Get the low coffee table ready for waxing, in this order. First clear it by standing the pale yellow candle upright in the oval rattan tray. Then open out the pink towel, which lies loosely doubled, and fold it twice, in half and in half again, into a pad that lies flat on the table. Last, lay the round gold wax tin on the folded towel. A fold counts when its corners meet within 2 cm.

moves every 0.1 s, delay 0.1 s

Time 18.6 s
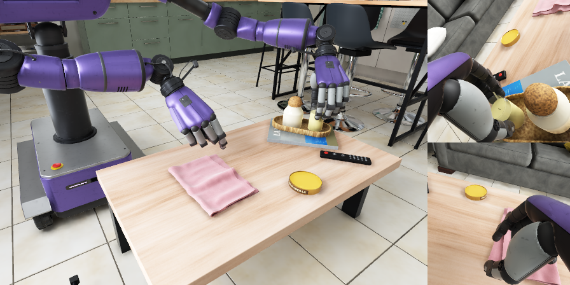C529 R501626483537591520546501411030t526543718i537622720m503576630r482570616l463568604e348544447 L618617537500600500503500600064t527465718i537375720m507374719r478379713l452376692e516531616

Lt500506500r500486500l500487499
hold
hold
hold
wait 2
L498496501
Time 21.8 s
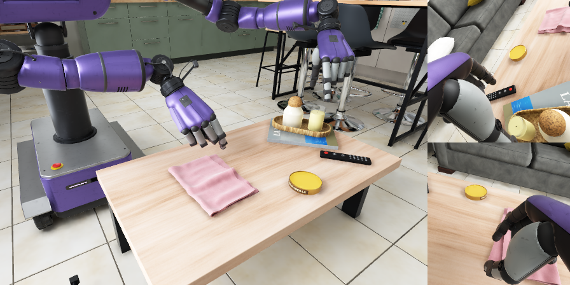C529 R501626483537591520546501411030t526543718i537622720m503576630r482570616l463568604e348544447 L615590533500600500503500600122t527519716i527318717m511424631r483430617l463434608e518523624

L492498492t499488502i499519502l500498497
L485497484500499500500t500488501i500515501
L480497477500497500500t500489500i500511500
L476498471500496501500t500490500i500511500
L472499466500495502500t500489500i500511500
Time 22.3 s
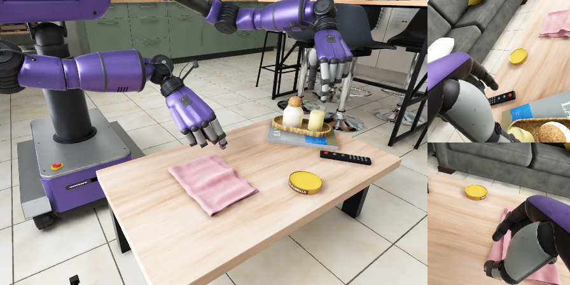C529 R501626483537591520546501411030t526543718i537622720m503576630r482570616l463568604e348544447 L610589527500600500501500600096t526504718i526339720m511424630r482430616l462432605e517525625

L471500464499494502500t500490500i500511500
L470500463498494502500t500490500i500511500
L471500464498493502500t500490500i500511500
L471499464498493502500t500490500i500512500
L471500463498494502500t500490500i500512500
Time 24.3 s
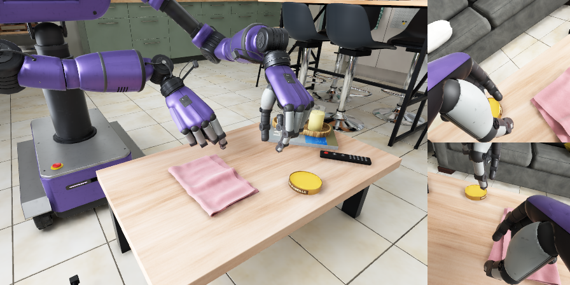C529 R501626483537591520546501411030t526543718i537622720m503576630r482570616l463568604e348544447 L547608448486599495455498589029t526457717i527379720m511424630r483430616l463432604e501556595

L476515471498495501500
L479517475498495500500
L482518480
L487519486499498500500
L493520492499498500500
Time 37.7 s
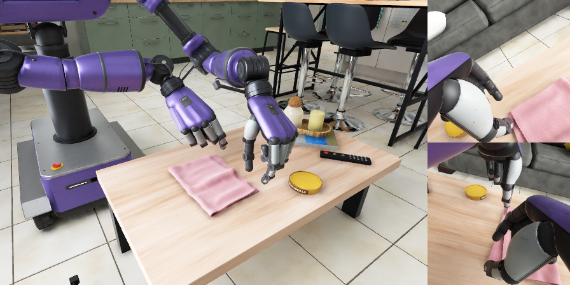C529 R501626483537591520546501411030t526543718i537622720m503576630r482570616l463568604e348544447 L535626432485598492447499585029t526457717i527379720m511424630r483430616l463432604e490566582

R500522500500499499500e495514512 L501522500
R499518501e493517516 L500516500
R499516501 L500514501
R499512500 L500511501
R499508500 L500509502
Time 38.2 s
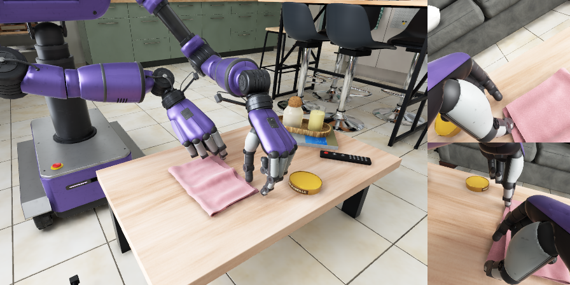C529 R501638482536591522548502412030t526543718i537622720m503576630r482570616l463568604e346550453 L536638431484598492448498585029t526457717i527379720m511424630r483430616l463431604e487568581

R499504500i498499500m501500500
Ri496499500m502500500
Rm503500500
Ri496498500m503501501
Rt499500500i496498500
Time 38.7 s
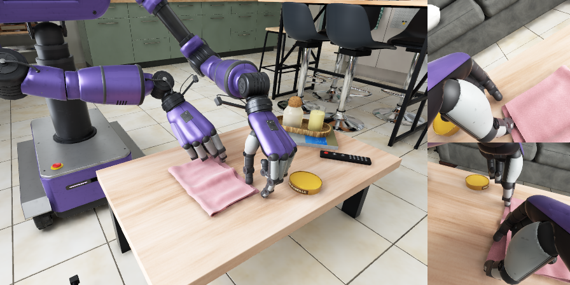C529 R501640482536591522548502412030t527543718i534623720m504575629r482570616l463568604e345551454 L536640431485598492448499585029t527457717i527379720m511424630r483430616l463431604e487568581

Rt499505500i495498500m503501501 Lt499495501i499505500
R500503499i496497499 L498502502t500495500i500505500
R501503498t500505500i497496499m502501501 L498502503t500494500i500506500
R500503497t499505500i498496500r501500500 L498503503t500494500i500506500
R500503497 L498502503i500506500
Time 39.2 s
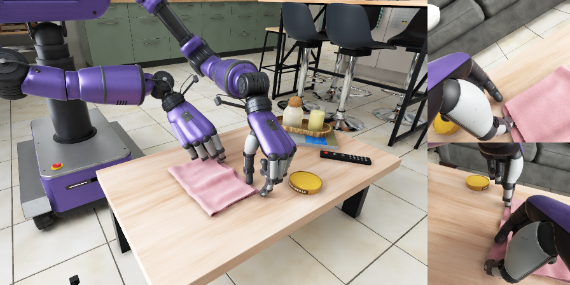C529 R501640482536591522548502412027t527545718i529621719m509576629r482570616l463568604e345551454 L535639432485599492448498585024t527454718i527383720m511424630r483430616l463431604e487568581

R501503497t499506500i498497500 L497502503t499500500i500506500
R501503497t499506500i498496500 L497502503i500506500
R500503496t499506499i498496500m501500500 L498502503i501507500
R500503496t499506499i499496500 L498502504t500503500i501507500
R500504496t499505500i499495500 L498502504i501507499
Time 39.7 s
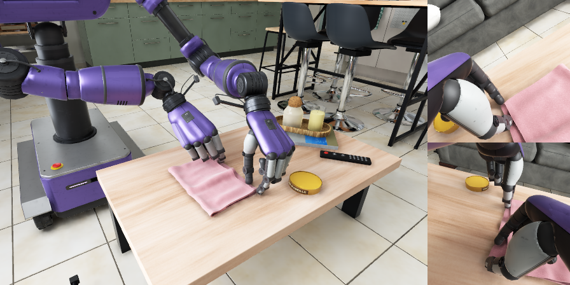C529 R502639481537591521548501412017t527553718i527615720m510576630r483570616l463568604e346551454 L535640433485599492448499585015t526450717i527393720m511424630r483430616l463431604e487569583

R500504497i499496500 L497502504i500507499
R500504497t499504500i500496500 L497502504i500505500
R500504497t499507499i500495500 Li500504500
Rt499507499i500495500 L498503502i500504500
R499504499t499506499i500495500 Li500505500
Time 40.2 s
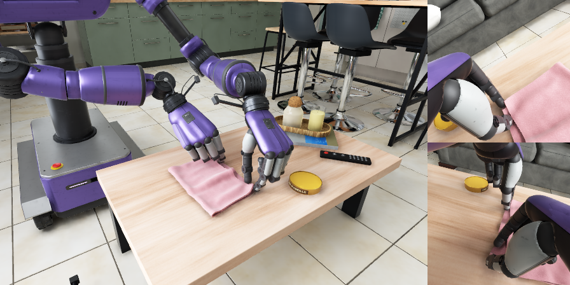C529 R503639480537591521548501412008t527558718i527608720m511576630r483570616l463568604e346551454 L534640434485599492448499585010t527450717i528402720m511424630r483430616l463431604e486569585

R499504500t499504500i500494500 Li500505500
Rt499504500i500494500 Li501505500
Rt499504500i500494500 Li501505499
Rt500505500i501494500 Lt500496500r500500499
Rt500506500i501494500 Lt500489498i501510496m500500495r500499496l501500496
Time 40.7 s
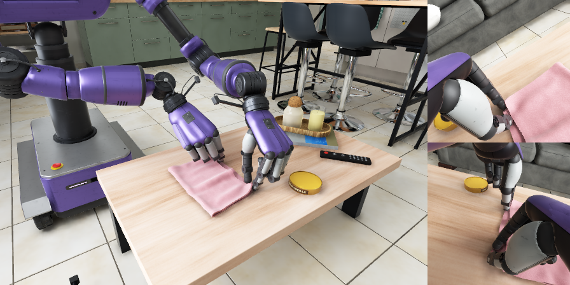C529 R503639479537591521548501412000t527564718i528600720m511576630r483570616l463568604e346551454 L534640434485599492448499585006t527450717i529410720m511424630r483430616l463431604e486569585

Rt499506499i501493499 Lt501483497i502514495m500501494r500500495
R499504499t499507499i501493499 Lt501483496i503515495m500501494r500500495l501499495
Rt499508499i501493499 Lt501483496m500500494r500500495l501499496
Rt499504499i500497499 Lt501484496i502512495m500500494r499499495l501499496
R499504499t500512496i502489496m500500498r500500497l500500498 Li502512495m500500495r499499495l501499496
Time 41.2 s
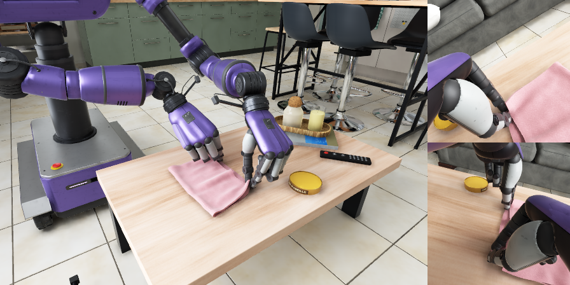C529 R503639480537591522548502412000t527566719i529595721m511576630r483570616l463568604e346551454 L534640434485599492448499585000t527444717i531418717m511424622r483430609l463431598e486569585

Rt500519494i503482494m500499494r500500495l501500495 Li502513495m500500495r500499495l500499496
Rt501524492i504477492r500500495l501501495 Lt501484496m500500495r500499495l500499496
Rm500500494r500500495l502501496 Lm500499495r500499495l500499496
Rm500500494r500500495l501501496 Lt501482496m500499496r499498496l500499497
R499502500m500500494r500501495l501501496 L499501501m500498497l500498497
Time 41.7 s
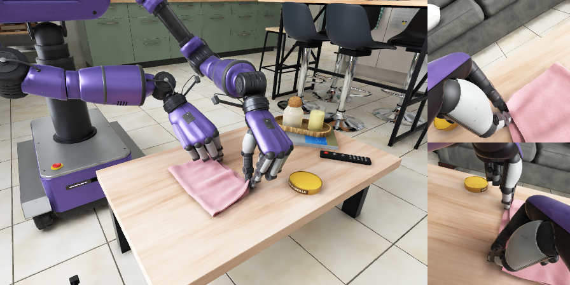C529 R503639479537591521548502412000t528567719i529593720m511575623r483570610l463569599e346551454 L534640434485599492448499585000t527444717i531418718m511424613r483429601l462429592e486569585

R499497500m500500495r499501495l500501496 L499496502t501481495m500498498r499498498
R499490500m501500495r499501495l500501496 L499490501r499497498
R499482500t500520494i503481494m501500495r499501495l500501496 L499482501
R500477501t500518494i503483494m500501496r500501496l500501496 L499477500
R500479501t500521494i503481494m500502497r500502497l500502497e504493495 L500479500
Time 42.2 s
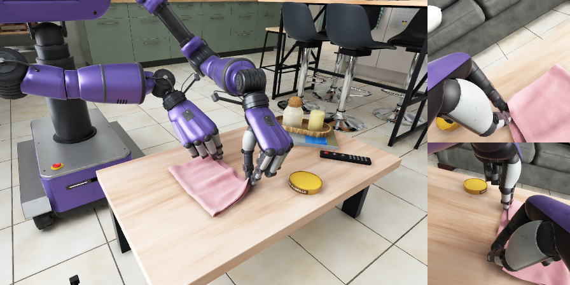C529 R503636479537591521547501412000t528567719i529593721m512575614r483571602l462571592e345550452 L534636435485599492447499585000t527443717i531417718m511421610r482425598l461427589e487569586

R500485501t500523493i503480493m500502498r500502498e504493496 L500485501
R500493500t500524492i503479492m500502498r499503499 L500492501
R500497501i503478493r499503499
Rt500519494i502484495r499503499
Rt500514496i502488496
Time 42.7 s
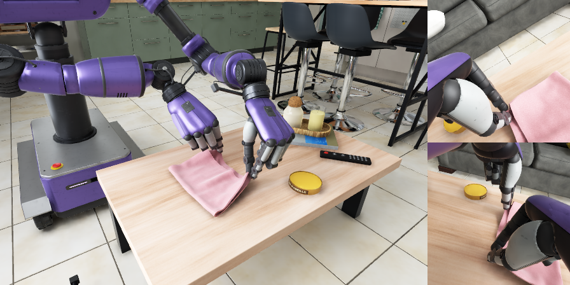C529 R503630479536591521548501412000t527567719i529593721m511579610r482574598l462573589e346548450 L534629435485599492448499585000t527443717i531417718m511421610r482425598l461427589e489567586

hold
hold
hold
hold
R493492498 L493492498
R485483495 L485483495
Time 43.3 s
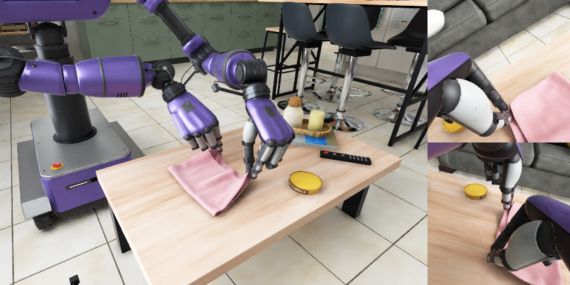C529 R503629479536591521548501412000t527565720i529591720m511579610r482576598l462573589e346548450 L534629435485599492448499585000t527443717i531417718m511421610r482425598l461427589e489567586

R477473491500498500500t500517495i502489497 L476472491
R471468490t500519494i502487496e480497466 L470467489500499500500
R467465488500497501500t500521493i502485495e478494463 L466463488
R465463487t500522493i503483494e477493464 L464461487
R465461487501497502500t500524493i503481494e477491465 L463458486
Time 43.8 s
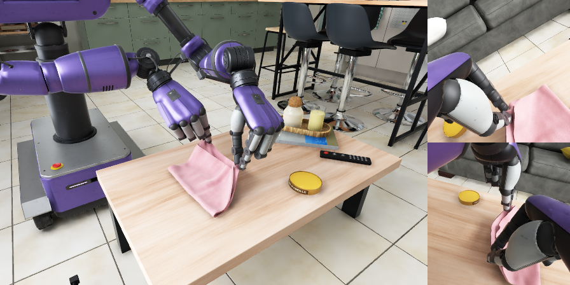C529 R492617475538590521548500412000t527566720i529591720m511579610r482576598l462573589e336548435 L523618431485598491446500584000t527443717i531417718m511421610r482425598l461427589e487568584

R465461487501496502500t501526492i504480493e481479460 L463459485
R465462487e484469456 L463460485501500501500
R465461486501497503500e483471461 L463460485
R464461485501497504500e479479467 L463460485
R464462484501497503500i502478492e477483470 L463459483
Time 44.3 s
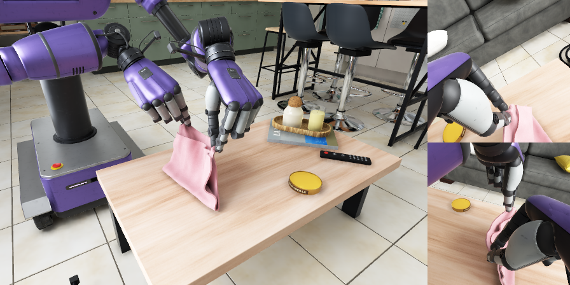C529 R472595468539590522552499414000t529567719i530592721m511579610r482576598l462573589e324539415 L502595423486598490445501583000t527443717i531417718m511421610r482425598l461427589e486568573

R464463484501497503500e475483472 L462460482502501501500
R463464483e474483473 L462461481
R463463482e473482474 L462461480
R462465481e472483475 L462463480
R463466480e471483477 L463464479
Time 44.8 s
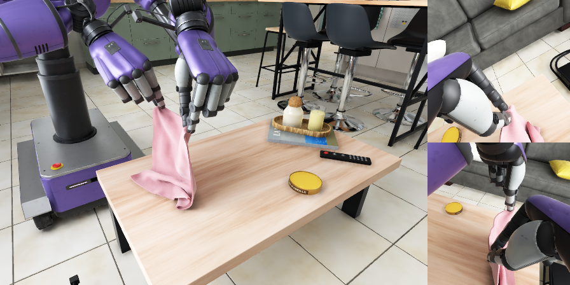C529 R452575459537590523554500416000t527567719i529593721m511579610r482576598l462573589e310530400 L483575414486599491445500583000t527443717i531417718m511421610r482425598l461427589e483564555

R463465480e470482478 L462463478
R463465480e468481478 L462463478
R462465479e467481479 L463463478e489481458
R462466479e466481481 L463464478e500472463
R462465480e465481482 L463464478e510463467
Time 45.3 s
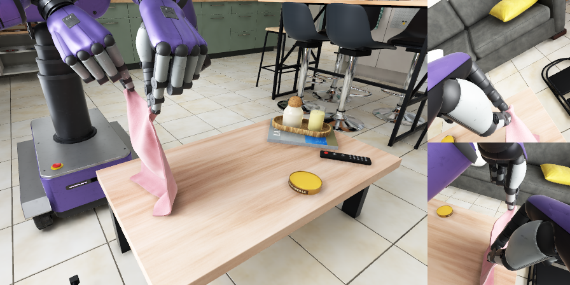C529 R432556448537590523554500416000t527567719i529593721m511579610r482576598l462573589e294521389 L463556403485599492445499584000t527443717i531417718m511421610r482425598l461427589e477556533

R463465481e465480484 L464464480e517455471
R465467481e466481486 L465466481e514457473
R469471483500499502500e469483488 L470469483e511460477
R474476486e473486491 L474474485e511463482
R480482490e479489494 L481480489e510470489
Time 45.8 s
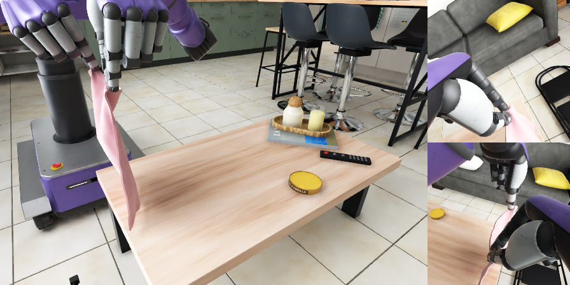C529 R413539438537590524554500416000t527567719i529593721m511579610r482576598l462573589e276511381 L445539392487599492445499583000t527443717i531417718m511421610r482425598l461427589e483533516

R486486493 L487485493e504483493
R492492497 L493492497e500497498
Le499504502
hold
Rt500519494i503483495
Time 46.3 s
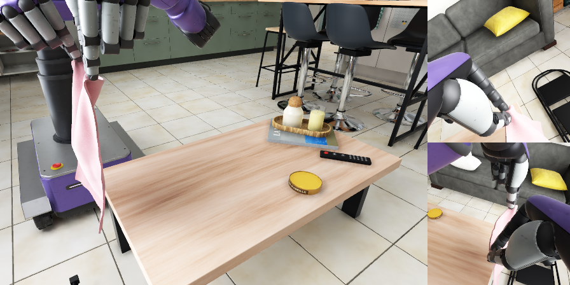C529 R407534434535590524554501416000t527567719i529593721m511579610r482576598l462573589e269507379 L438533388486599492445499584000t527443717i531417718m511421610r482425598l461427589e485523511

Rt500514496i502488497r500500499
hold
hold
hold
R504504504i502486496 L504504504
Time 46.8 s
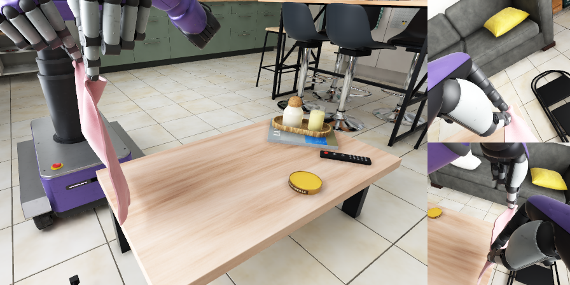C529 R407534434535591524555501416000t527568719i529595721m511579610r482575598l462573589e270507379 L439533388485598492446499584000t527443717i531417718m511421610r482425598l461427589e485523512

R509510507 L509510507
R515518511t500515496i502485496 L515517511
R519521514t500514496i502487496 L519522513
R524527518t500517495i502486496 L524527517
R528532520t500519494i502484495e525522512 L528532520
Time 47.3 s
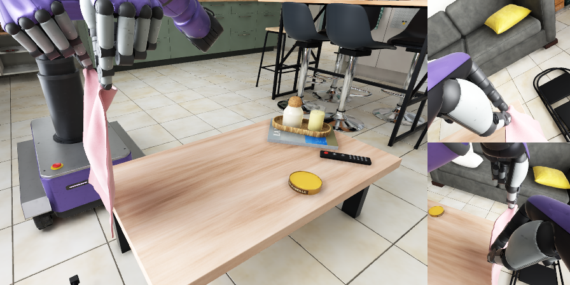C529 R413540438534591524555502416000t527567720i529592720m511579610r482575598l462573589e276511381 L444540392485599491446499584000t527443717i531417718m511421610r482425598l461427589e489528519

R530536522t501521493i503483494e526523514 L530535521e516521538
R531535522t501522493i504480494e526525516 L531536522e515519539
R532535523t501524492i504478492e525526518 L532535522e513518539
R532536523e524525519 L532536523e511517539
R532536522i503477492e523524520 L532537522e509515538
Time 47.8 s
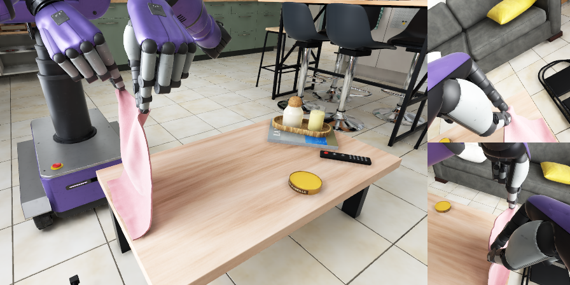C529 R429559449533591524555502417000t528568719i530593721m511579610r482575598l462573589e292522388 L461559402485598491446499584000t527443717i531417718m511421610r482425598l461427589e498538539

R531536522e522524521 L531536522e508514537
R531536523e521523522 L531536522500499500500e507513536
R531537523e521523523 L531536522
R532536522e520522524 L531536522
R531536522e520522524 L531536522
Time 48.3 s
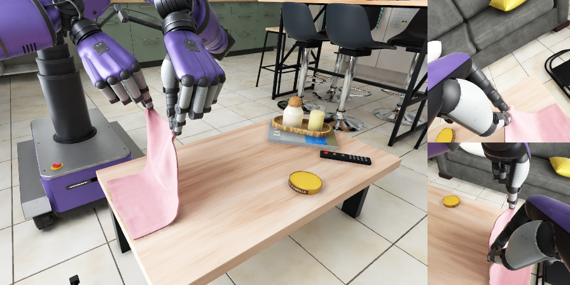C529 R446579460533591524555502417000t528568719i529593721m511579610r482575598l462573589e307532400 L478579413485598492446499584000t527443717i531417718m511421610r482425598l461427589e504545561

R530537522e519521525 L531537521
R529538522e518521526 L531539521
R529537521e517520527 L530538520
R529537521e517519528 L530537521
R529538521e518518530 L531538521
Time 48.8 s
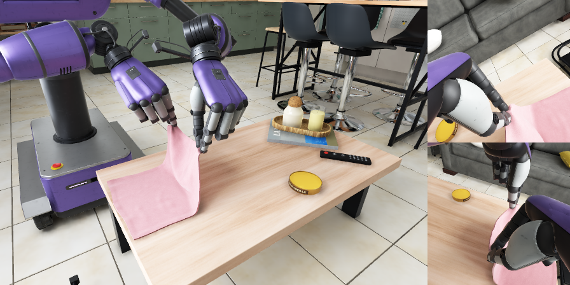C529 R463600471533591525555503417000t528568719i529593721m511579610r482575598l462573589e320541413 L494599424484598492446498584000t527443717i531417718m511421610r482425598l461427589e506548580

R529537521e518517531 L531537520
R529537522e518516532 L530537520
R528536521e517515533 L529536520
R526533519e516514532 L527534518
R524529517e513514532 L525531517
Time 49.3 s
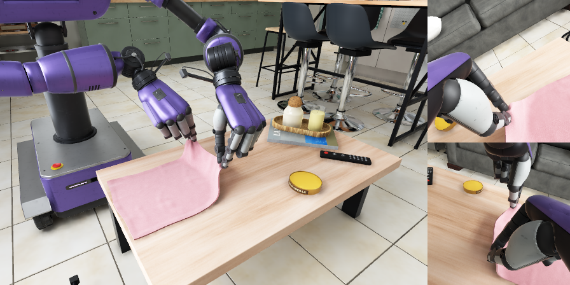C529 R479620482533591525555503417000t528568719i529593721m511579610r482575598l462573589e332548430 L511620434484598492446498584000t527443717i531417718m511421610r482425598l461427589e507548593

R520526516e506521536 L522527514
R517522514e503522535 L519523512
R513519512 L515519509
R511516509 L513515508
R508511507 L509511506
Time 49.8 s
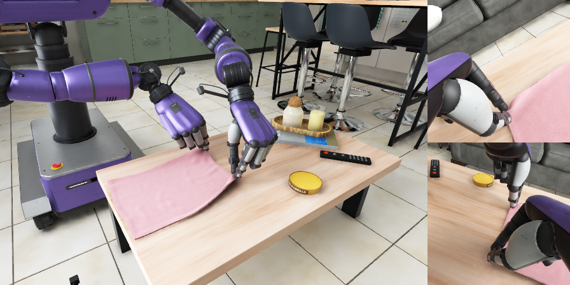C529 R490635490533591525555503417000t528568719i529593721m511579610r482575598l462573589e338555446 L522635441484598492446498584000t527443717i531417718m511421610r482425598l461427589e506549599

R505508504 L506507504
R503504503 L503504503
hold
Rt500522493i503481493
Rt500516495i502486496 L499498500500500499500
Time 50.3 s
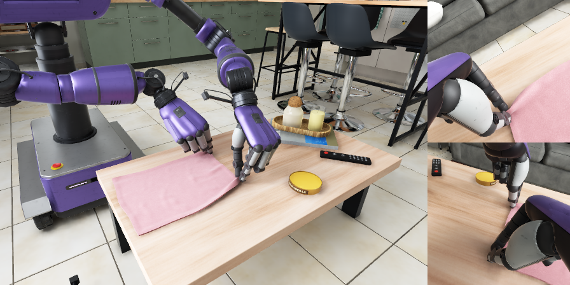C529 R493639492535591524555501416000t528568719i529593721m511579610r482575598l462573589e339556451 L526639443484598491445499584000t527443717i531417718m511421610r482425598l461427589e506549601

Rt500514496i502488496
Ri502487496
R499499501t500513496i502487496 L500499500t501482495i502513495
R497499504t500504498i501497499m500499503r500499503l501499503 L502499497t501490497i500501499m500501504r500501503l501501503
R496499506t499486499i499516500m500499507r500499507l502497509 L504499495t500506499i497479503m500501510r500503511l502503508
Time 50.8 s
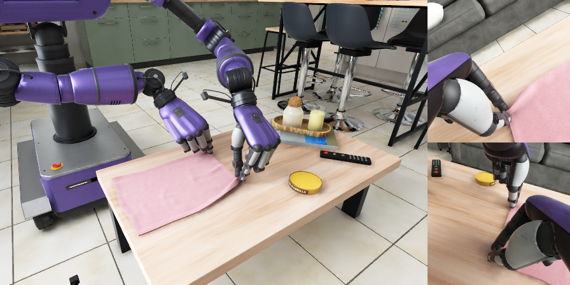C529 R493639492535591524555501416000t527568719i528594721m511579610r482575598l462573589e339556451 L526639443485599491445499584000t527443717i531417718m511421610r482425598l461427589e506550600

R495499508t500480498i498526500m499498516r500494512l501498509 L504498493t499516500i496466503m500504515r500503509l502506510
R495499508t499475499i497528499m500499510r500496512l501497511 L504498493t499520501i496463500m500501509r500503512l501503510
R495499508i498517499m500500504r500498508e501500501 L504498493t500512501i498479499m500500504r500501509l501501507
R495499508i499506499m500500504r500500504 L505498493i499491499m500500504r500501505l501500503
R495499508t500497500r500500502l500500502 L505498493m499500504r500500502l501500502
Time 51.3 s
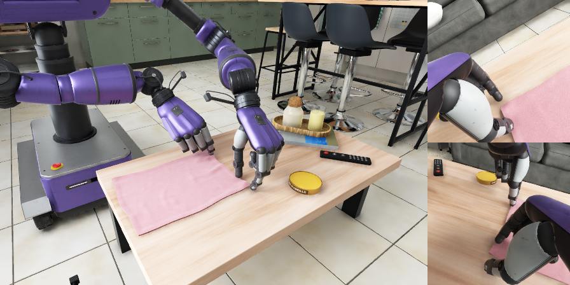C529 R491639495535591524554501416028t526544718i527621720m511577624r483570612l463569601e338558451 L528639440485599492445498584030t526459717i527380720m511424624r482430612l462432601e506550596

R494499508 L505499493m499500504l500500501
R494499508m500500503 L505498493m500499503
R494499508l501500500 L505497493i500501500
R495497508 L505496493
R495496508 L503495493
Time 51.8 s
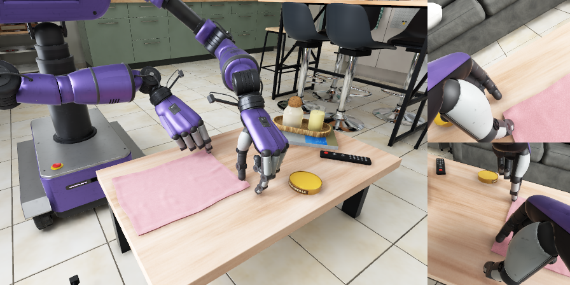C529 R488638500535590524554501416034t526540717i526624720m511576629r483570615l462568604e337559452 L531639435485598492446498584035t527461718i526375719m511424630r482430615l462432604e506550592

R496493506 L503492495
R497489505e503495497 L503488497
R499484502 L501483499
R500480500500499501500 L498479501
R499477496499496502500 L495476501500504499500
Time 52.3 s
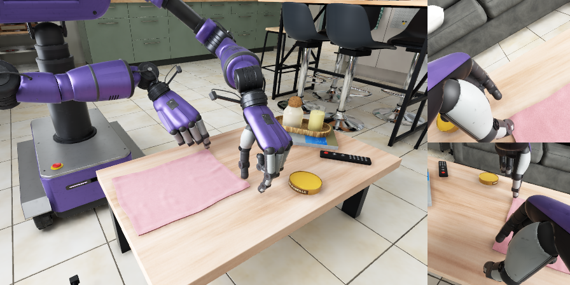C529 R486634502536590524554500416034t526540717i526624720m511576629r483570615l463568604e337558451 L532634433485599491445499584035t527461718i526375719m511424630r482430616l462432604e507549590

R497474493499492502500e501486477 L491475499501508499500e508489491
R493480488498487503500e497483468 L486480495501512498500
R490488486497483504500e493482465 L483487493502516498500
R489492486497482504500e491482465 L481493492502518498500
R488493486497482503500e491481466 L482494492501518498500
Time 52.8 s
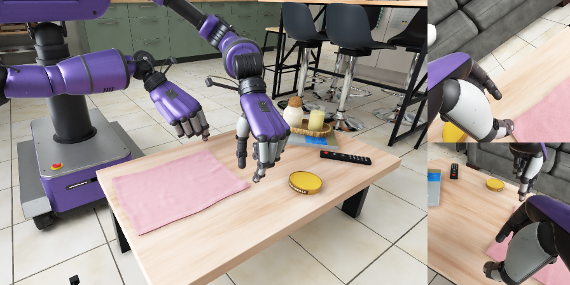C529 R483624498528593525568500426034t526540717i526624720m511576629r483570615l463568604e336552440 L527624431488599495460500592035t526461718i526375719m511424630r482430616l462432604e511543589

R488495487497482503500 L482495493500518497500
R488497487497482503500e488489475 L482496492500517497500
R488498487497482503500e486496481 L481498492500517498500
R487497487497482502500e488493481 L481497492500517498500
R488497488496482502500e492484478 L482497492499517497500
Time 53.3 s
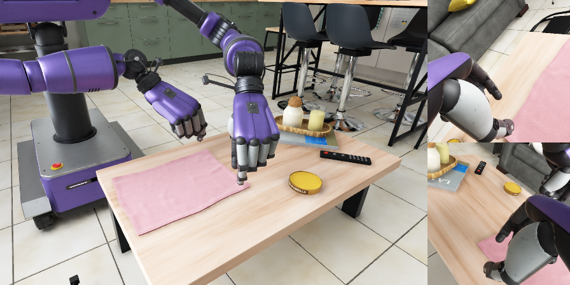C529 R476623492513596525588500453034t526540717i526624720m511576629r483570615l463568604e331544425 L518623427493600500492499600035t526461718i526375719m511424630r482430616l462432604e512540582

R488497487496482501500e495479477 L481497492499517497500
R487498488496483501500 L482498493499517497500
R487497487496483501500 L482498493499517498500
R487497488496482501500 L481497493499517498500
R487497488496482501500 L481497493498517497500
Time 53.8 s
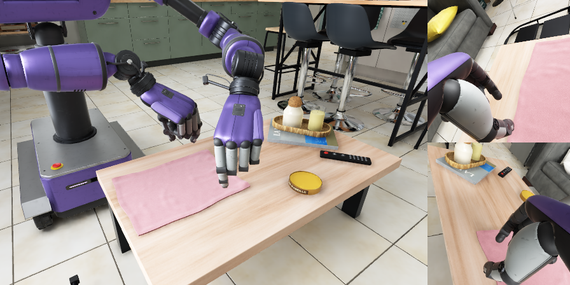C529 R469622485504598519599499484034t526540717i526624720m511576629r483570615l463568604e328534414 L509622423500600500525500597035t526461718i526375719m511424630r482430616l462432604e512539575

R486498488496483501500 L482499494498517497500
R486498489496483500500e499477486 L482499493498517498500
R486498488496483500500 L482498492499517498500
R486498488496483500500 L482497493499517498500
R486499488496483500500 L481498494498517498500
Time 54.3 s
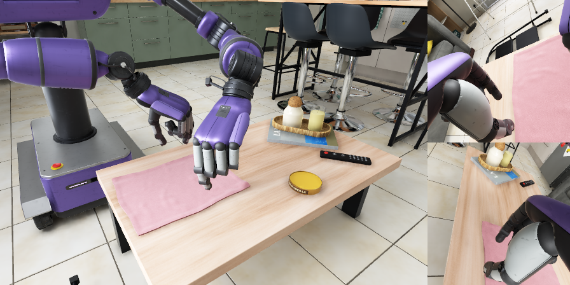C529 R462622480499599511599499514034t526540717i526624720m511576629r483570615l463568604e326522405 L500622419505600496553501585035t526461718i526375719m511424630r482430616l462432604e509539567

R486499489496483499500 L483500495498516498500
R486500489497484499500 L484500494498515498500
R487501489497485499500e498491494 L485501494498514498500
R489505491498487500500e499495497 L488504496498512499500
R492507493498490500500 L490507497499509500500
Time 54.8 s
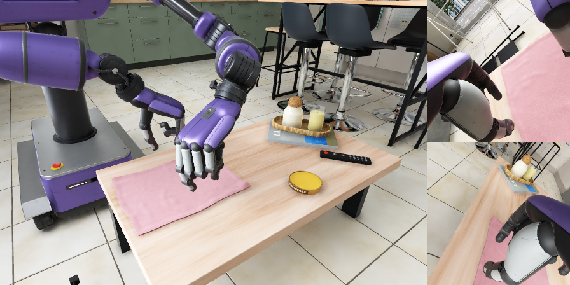C529 R454622473500600502588499547034t526540717i526624720m511576629r483570615l463568604e324513400 L491622415508599490578500562035t526461718i526375719m511424630r482430616l462432604e506539559

R495511496499495500500 L495510499500505500500
R497512499 L498511500
R498509501 L500508501
hold
R500498500
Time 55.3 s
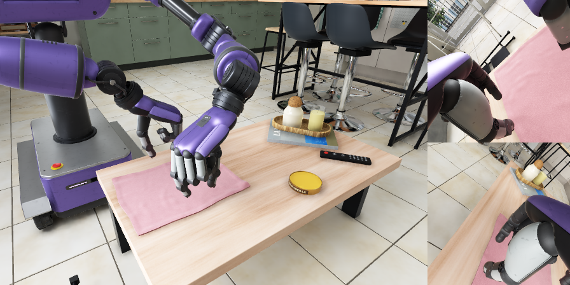C529 R452627471501600500584499555034t526540717i526624720m511576629r483570615l463568604e323515400 L488627414507599488584501554035t526461718i526375719m511424630r482430616l462432604e504541555

hold
R500501500 L500502500
R503507500500501500500 L502508497500501500500
R507514499500502500500 L503514495500503500500e489502479
R507520500500503500500 L503519495e487503477
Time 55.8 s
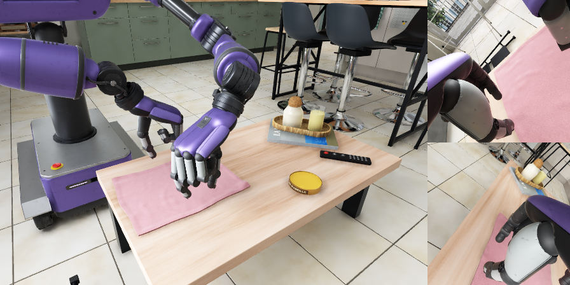C529 R453628470501600500584499554034t526540717i526624720m511576629r483570615l463568604e323515400 L488628414507599488584501554035t526461718i526375719m511424630r482430616l462432604e503541554

R505521500 L502520495499502499500e486505479
R502518500 L501517497499501499500
R501515500499501499500 L500514500
R500511501 L499511501
R499507502 L500507501
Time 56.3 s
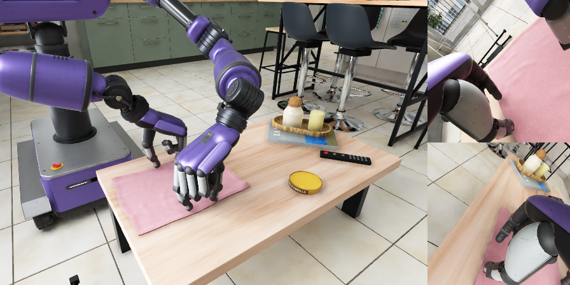C529 R456639470499600500586500552034t526540717i526624720m511576629r483570615l463568604e326521405 L489639411506599488586501551035t526461718i526375719m511424630r482430616l462432604e499543548

R498506501
Rt500502500i500501500
L500505502t500499500
hold
Rt501506500i500497500 Lt500494500i500504500
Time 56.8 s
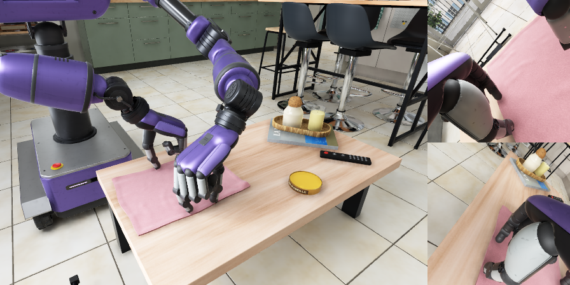C529 R456639470500600500586500551035t526539717i526623719m511576629r483570615l463568604e326522405 L489639411507599488586500551035t526461718i526376719m511424630r482430616l462432604e499543549

R498504501t500506500 L500503502i500505500
R498502501t500501500i500496500 Lt500494500
Ri500496500 Lt501494500i500505500
Ri500496500 L500502501t501494500i500506500
R498501500i500495500 Li500506500
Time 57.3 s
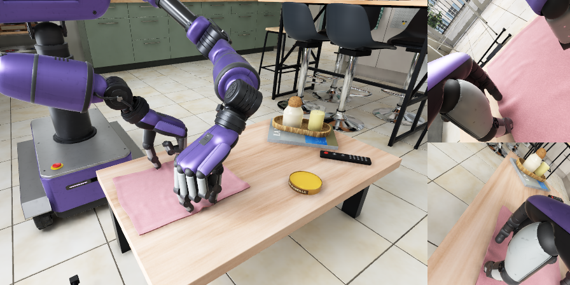C529 R456639470500600500586500551032t526541718i526621719m511576629r483570615l463568604e326522405 L489639411507599487586501551028t525456718i526378720m511424630r482430616l462432604e499544549

Ri500495500 Lt501495500i500506500
R498502500i500495500 Lt501495500i500507500
Ri500495500 L500502502i500507500
Ri500494500 Lt500495500i500508500
Ri500494499 Lt501495500i501508500
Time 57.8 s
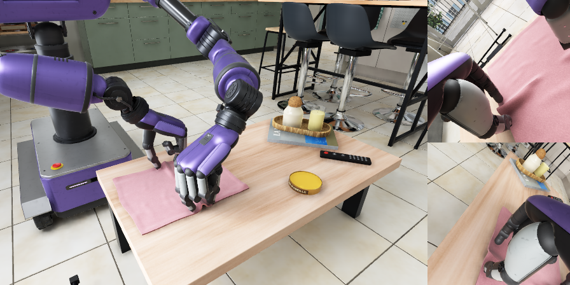C529 R456639470500600500586500551030t526540717i527616720m511576629r483570615l463568604e325522405 L489639411506599487586501551018t526449718i526386720m511424630r482430616l462432604e499544549

Ri500493499 Lt500495500i501509499
Ri500494500 Lt500495500i501509499
L500503501t500495500i501508500
Ri500495500 Lt501494500i501506500
Ri501494500 Lt501494500i501507500
